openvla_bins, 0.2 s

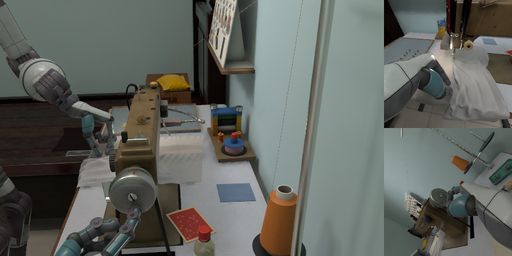R -169 171 651, 1 -49 87, 100 -3 -2, 0, tips 44 96 117, 43 129 152, 7 50 81. L -277 70 1132, 18 98 -7, -88 14 -46, 0, tips 21 -45 153, 24 -72 155, 9 -55 93. Base. Camera 547, -2 -91 -41

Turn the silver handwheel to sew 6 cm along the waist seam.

136 105 118 128 128 128 1 128 128 128 127 128 128 128 128 128 128 128 128 128 128 128 2 128 128 128 128 128 128 128 128 128 128 128 128
